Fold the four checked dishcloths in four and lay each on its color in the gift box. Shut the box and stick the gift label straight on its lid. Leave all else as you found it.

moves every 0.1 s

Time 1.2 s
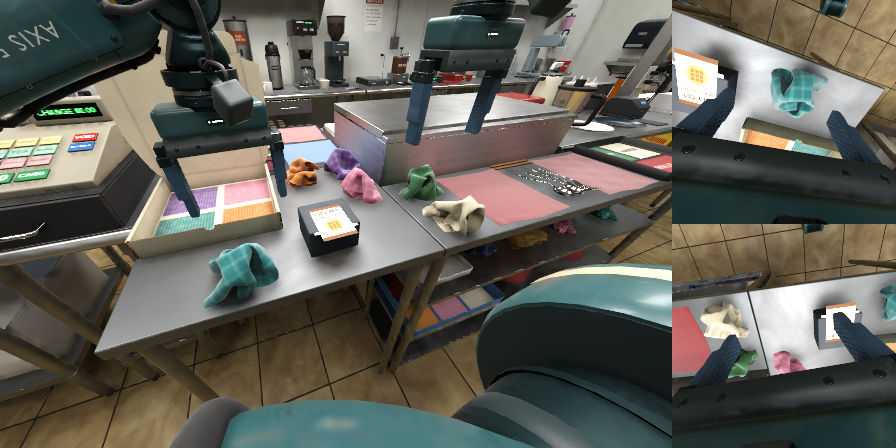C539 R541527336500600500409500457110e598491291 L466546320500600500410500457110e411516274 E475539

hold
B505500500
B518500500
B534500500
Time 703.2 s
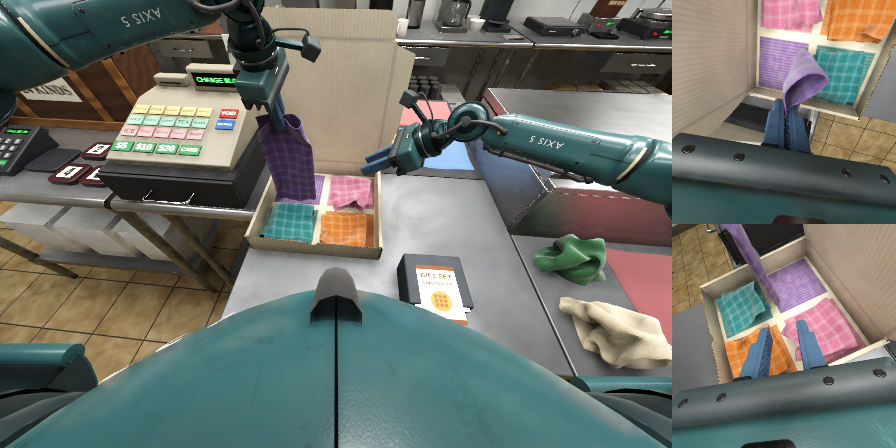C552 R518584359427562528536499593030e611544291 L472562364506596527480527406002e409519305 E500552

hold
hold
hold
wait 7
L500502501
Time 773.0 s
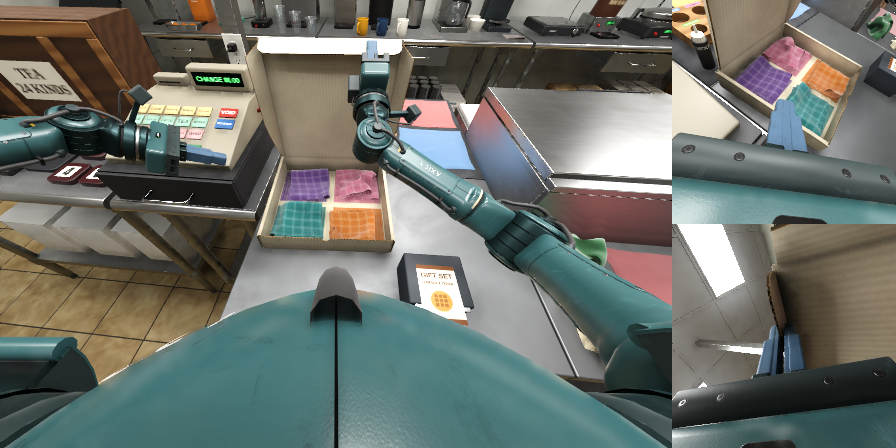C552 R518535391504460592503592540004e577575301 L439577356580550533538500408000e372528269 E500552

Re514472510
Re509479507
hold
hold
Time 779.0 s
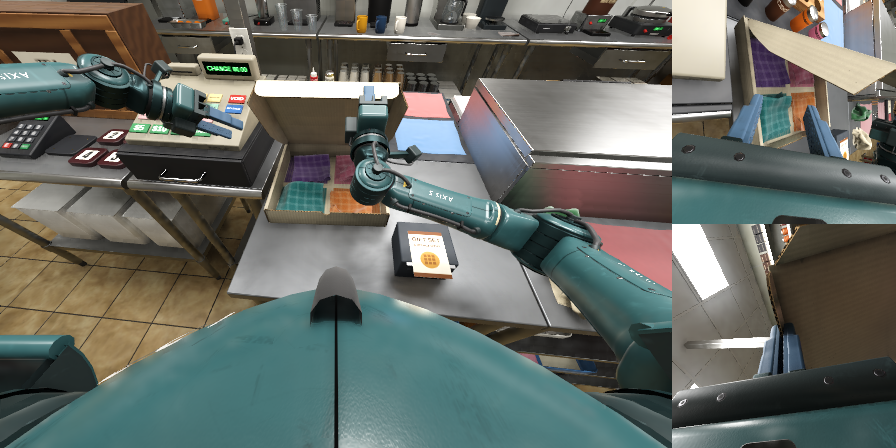C552 R517549372504474596502596526003e585576297 L441572377566562541575442468049e383520285 E500552

R501519483496500500500e506506493 L501497500490490497500e501496500
R500520481495500500500 L502497500489489497500e501498501
R499519481496500500500 L501498501488489497500e501499500
R499520482496500500500 L501497500488490497500
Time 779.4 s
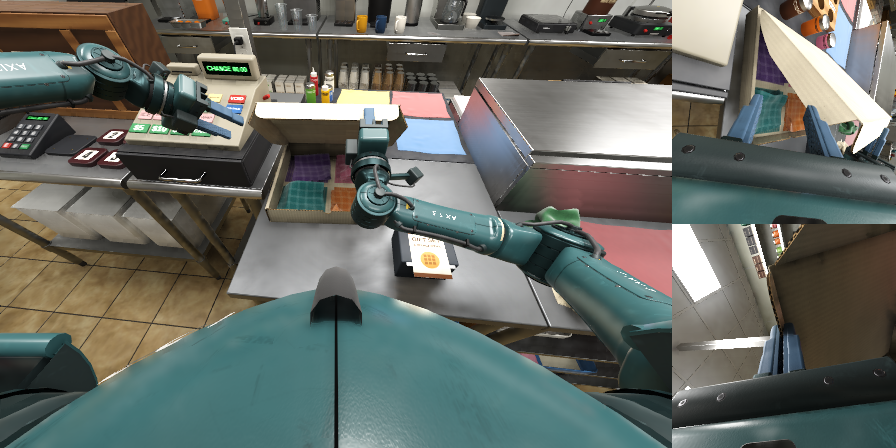C552 R517557364504479598501598521003e587579294 L441571377563566541575435490049e384519285 E500552

R499520482495500500500 L501498500489490497500
R499523483494500500500 L501497500489490497500e503496502
R499523485495500500508 L501498500489490497500
R499518491496500500500 L501499500493494498500e500502500
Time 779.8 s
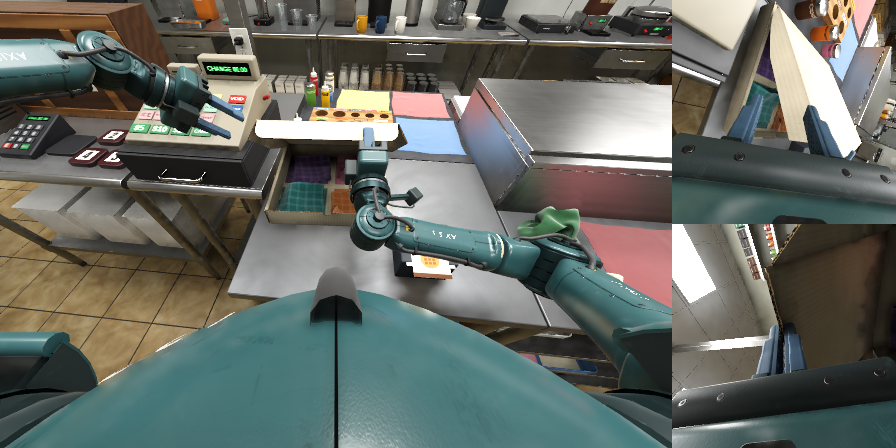C552 R517562358504482598501598518005e588583291 L441570377560570539573432510049e385517286 E500552

R499513496496500500508 L501500500498498499500
R499511498496500500508
R499510499496500500508
R499509499
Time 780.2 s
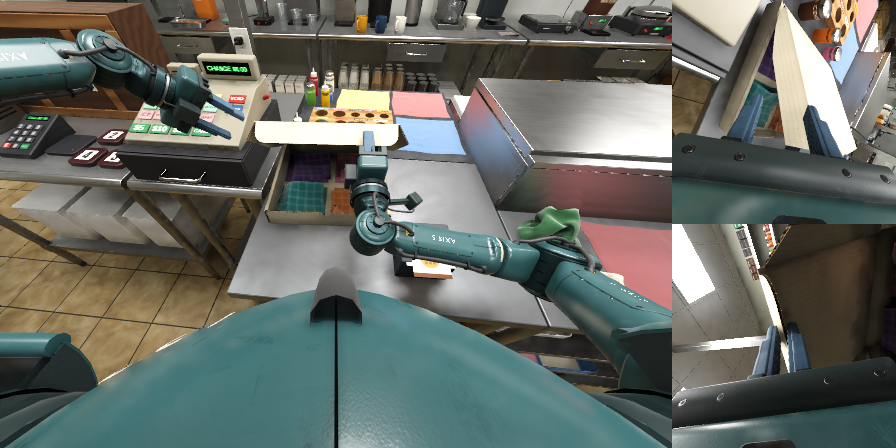C552 R517564356504482598501598518011e587583291 L442570377560570539571431515049e385518286 E500552

R499508499497500500508
hold
R500504500498500500508
R500500501499500500508
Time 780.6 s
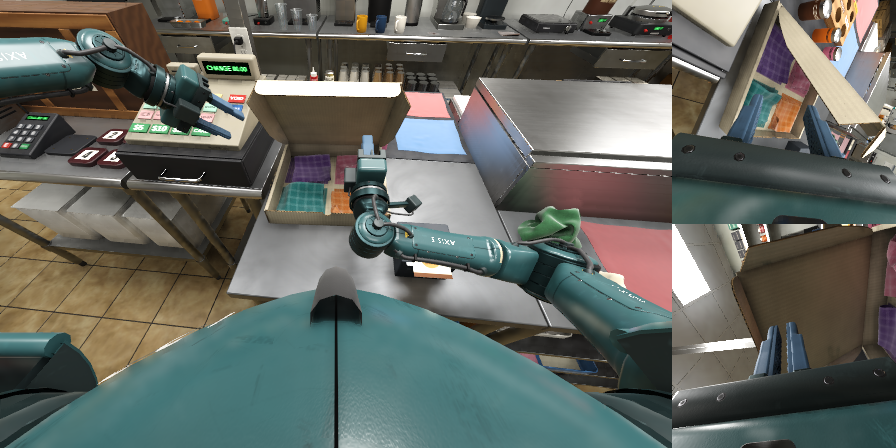C552 R516566356504485599501599515007e587584290 L442570377560570539571431515049e385518286 E500552

R500499501500500500508
R499499500500500500508
R500500500500500500508
R504498502498497499540 L500498501500500500517
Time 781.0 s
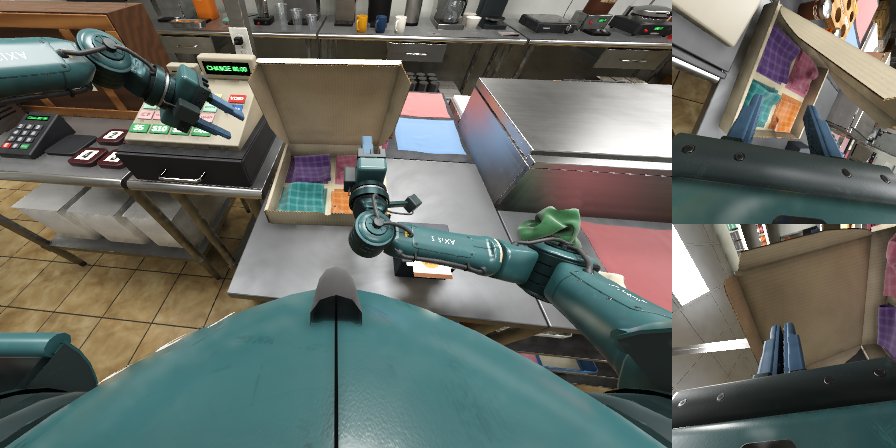C552 R516566356504486599501599514003e587584290 L442570377560570539571431515049e385518286 E500552

R511496506494492496540 L499495503
R515495508491489493540 L499493505
R516496508491488492540 L498493506499500500500
R516495509491488492540 L498494505
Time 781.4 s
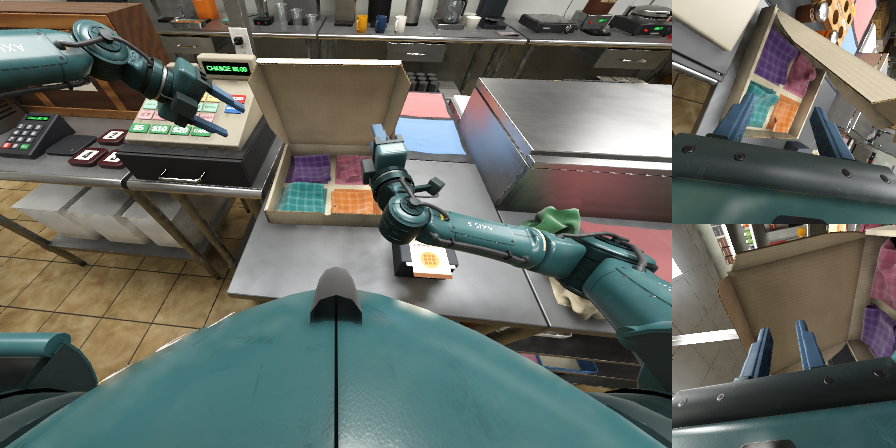C552 R522564359489497599508600504033e600576288 L441567379560571538571432516066e386517287 E500552

R517495509490489493533 L498494505
R517495508490489493500 L498494505
R517496507490488492500 L498494506
R518496507490488492500 L499494506499500500500
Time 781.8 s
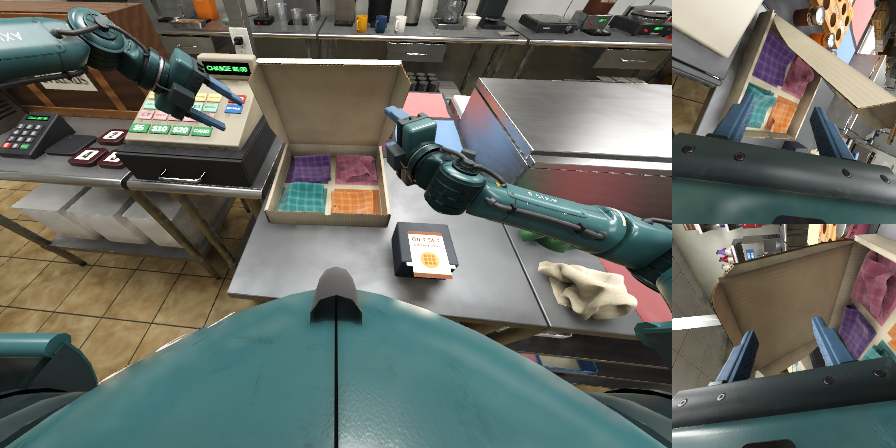C552 R529562362473513595520598492066e613562283 L440564381560571538571432516066e387517288 E500552

R519496507490488493500 L498494505
R518496506490488493500 L498494505
R518497506490488493500 L498493504
R517496506489488493500 L498493505
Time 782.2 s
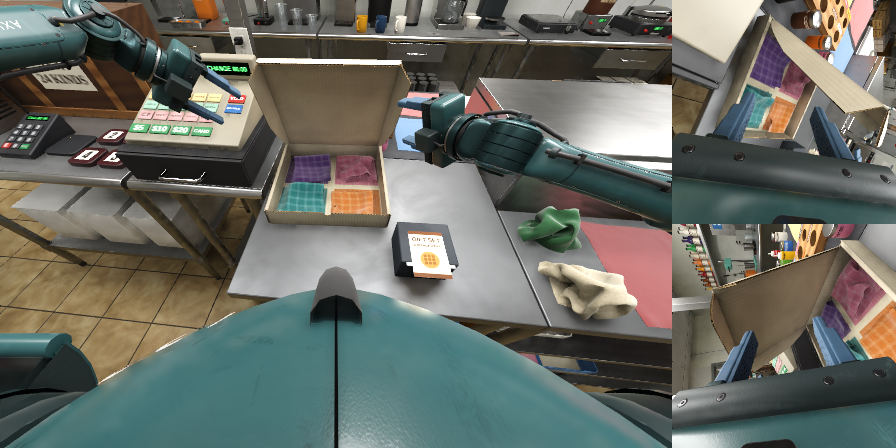C552 R538560365459531586533593483066e622548277 L439562383560571537571432516066e389516290 E500552

R518496506489489492500 L499494505499500500500
R518496506490489492500 L498494505
R519496506490488493500 L498494505
R520496505490488493500e501481499 L499494505e503500502
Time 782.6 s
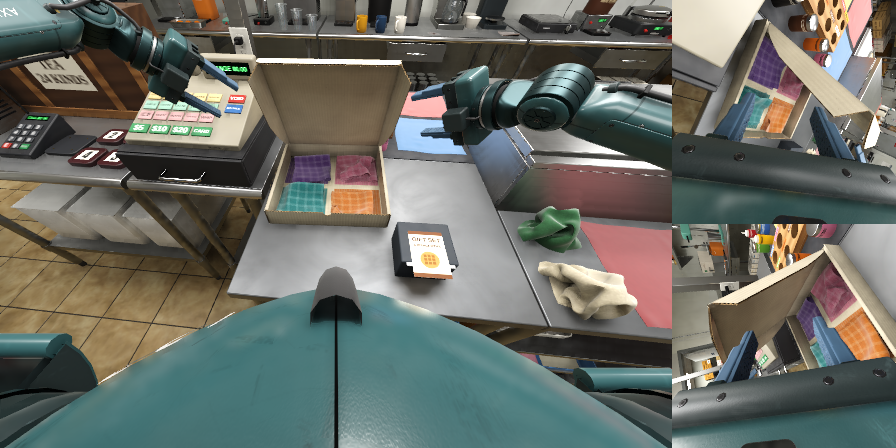C552 R546558368450548572547585476066e624537274 L439559385560571536571432517066e391516292 E500552

R519496504490488493500 L498494505e505497504
R513495511491489493500 L501494508499500500500
R503494525492489494500 L505494514
R497495535492490494500 L509495518498500500500
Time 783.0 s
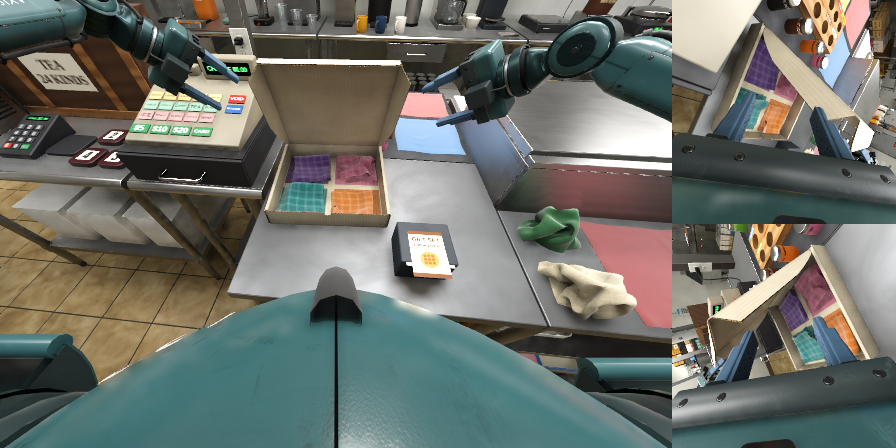C552 R552555375445562556559577474066e620533281 L439556389560572536571432517066e396515296 E500552

R495495537492491494500 L509494518
R496494535493492494500 L510493517498500500500
R498494533494492495500e457488537 L510492517
R494495528495494496500 L513494515
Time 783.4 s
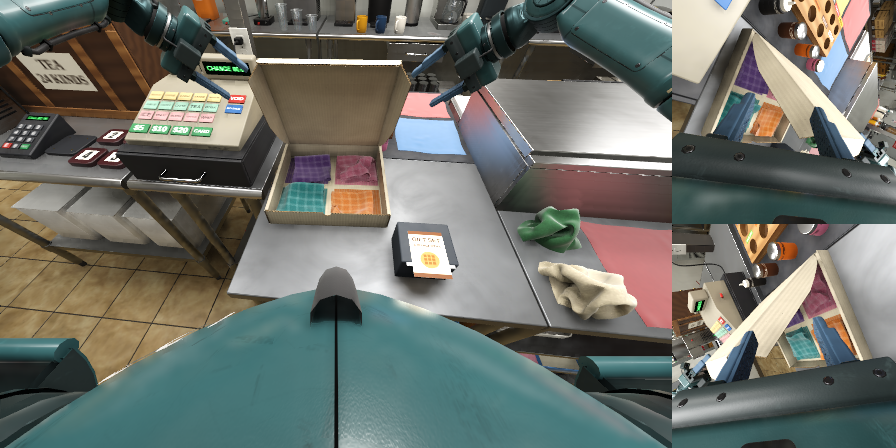C552 R550553390443572541568568474066e604529298 L444553397560573534571433519066e407517304 E500552

R485497517 L519497508
R477498507500500499500 L523499502
R475499503 L524498500
R479500503 L521499500
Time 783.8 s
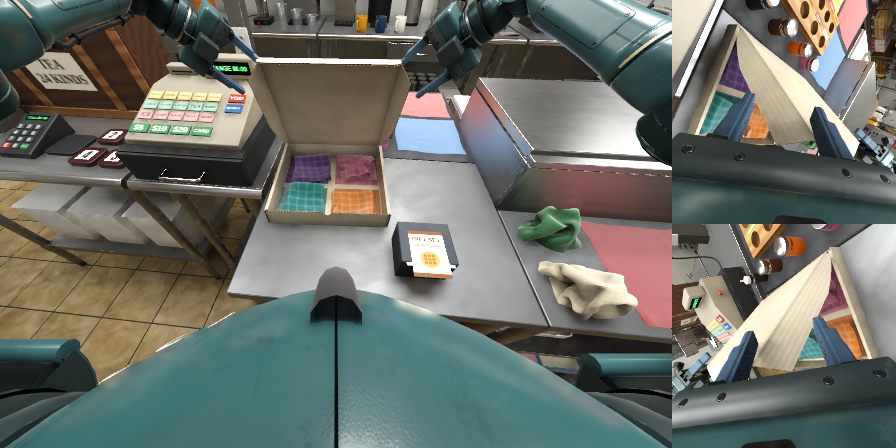C552 R542552394444574537570566475066e594527304 L452552399560573534571433519066e413516306 E500552

R489500502 L511500500
hold
L500499500
R500500500
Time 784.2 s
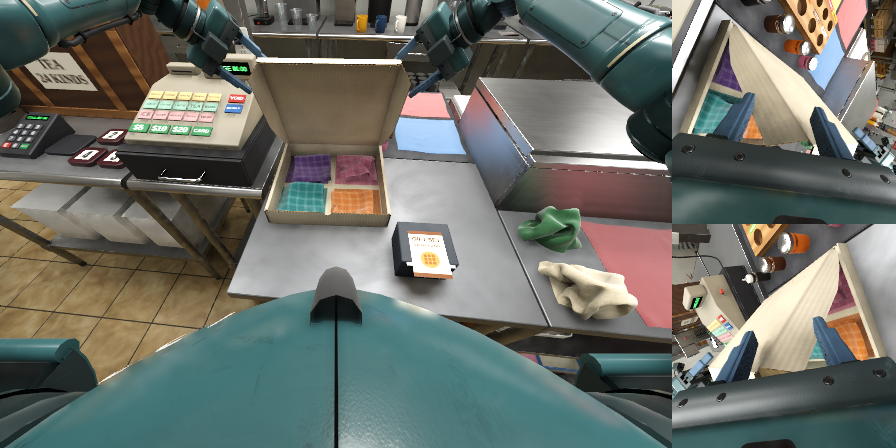C552 R538551395444574538570566475066e592527305 L456551399560573534571433519066e413516306 E500552

hold
hold
R497500499499500500497 L504501499499500500496
R494500498 L507501499
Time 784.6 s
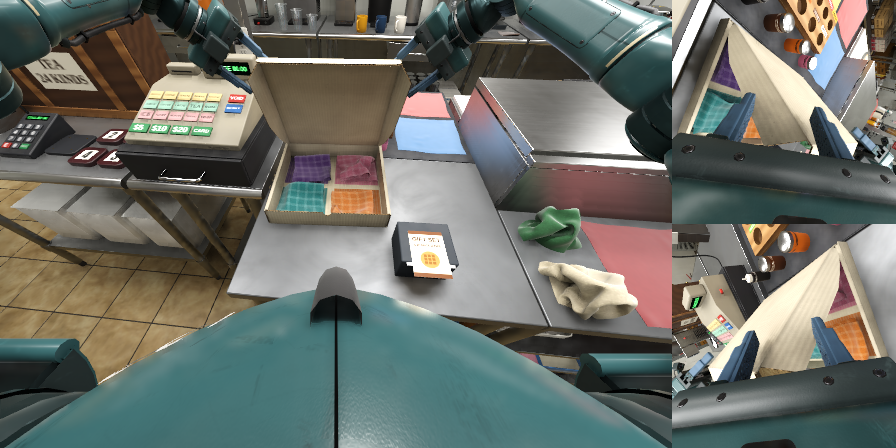C552 R537551395444574537570566474063e592527305 L457552398560573533571433520062e414516306 E500552

R493500498500500500500 L509501499
R494501497501500500497 L508501498500500500493
R493503496 L508502496501500500500
R492505494500500500497 L507503495
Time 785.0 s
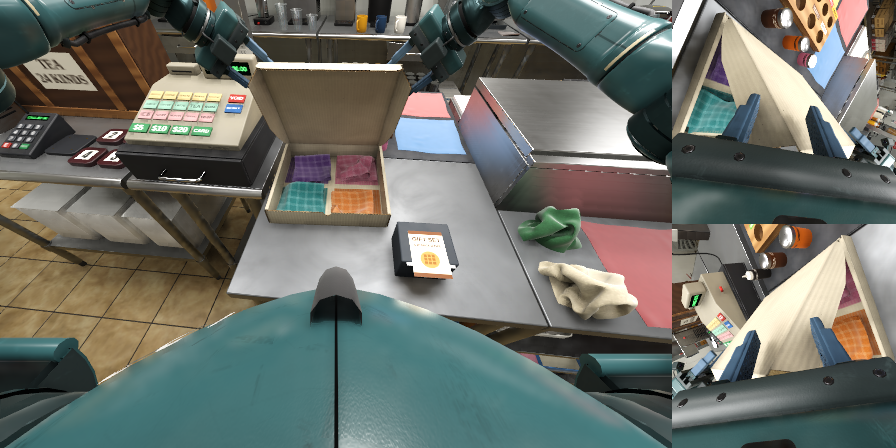C552 R534552393444574538570566474058e593528305 L460552397560573534571433519055e413515306 E500552

R492505493 L508505493
R493505493501500500497e507498496 L507506492500500500495
R496507491 L504508490501500500500
R498508489501500500497 L500509488
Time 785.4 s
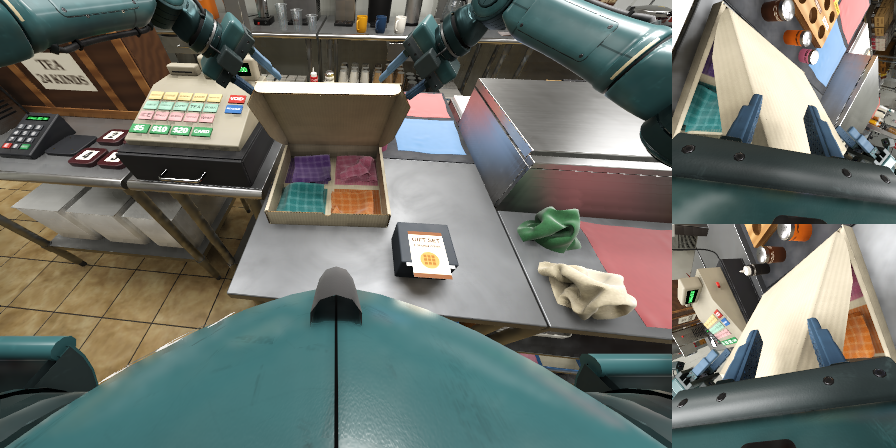C552 R532555390444573539570567475052e596528303 L462556393559573535571433519050e409514303 E500552

R500510488 L498510487501500500500
R500509488501500500497 L499510488501500500496
R500510489 L499510489501500500500
R500510490501500500500 L499510490
